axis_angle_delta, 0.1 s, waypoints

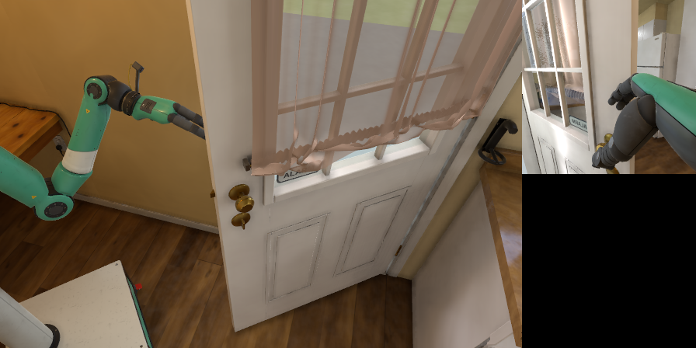R 639 -112 1201, 69 -22 -69, 14 -89 43, 99, tips 21 -2 153, 30 118 155, 6 118 155. Camera 419 -849 1807, 34 60 -72, 87 -49 1

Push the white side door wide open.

position: 1.7 -0.2 1.4; rotation: 0.88 -0.17 0.44 2.0; gripper: 10.0; middle: 0.0 0.0 0.0
